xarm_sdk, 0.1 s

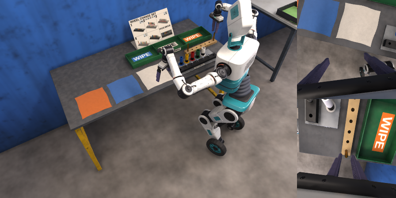R 432 -401 952, 0 0 -100, 93 -37 0, 33. L 414 410 1019, 21 0 -98, 0 -100 0, 128. Base. Camera -424 1416 2264, 47 -46 -76, -76 -64 -8
right.set_servo_cartesian([431.5, -400.9, 952.3, 179.8, -0.1, 68.3])
right.set_gripper_position(219)
left.set_servo_cartesian([414.2, 409.8, 1018.9, 179.9, -11.9, 0.1])
left.set_gripper_position(850)
base.move(0.0, 0.0, 0.0)

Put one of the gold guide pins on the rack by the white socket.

right.set_servo_cartesian([431.8, -401.9, 936.3, 179.8, -0.1, 68.3])
left.set_servo_cartesian([414.3, 409.7, 1018.9, 179.9, -11.9, 0.1])
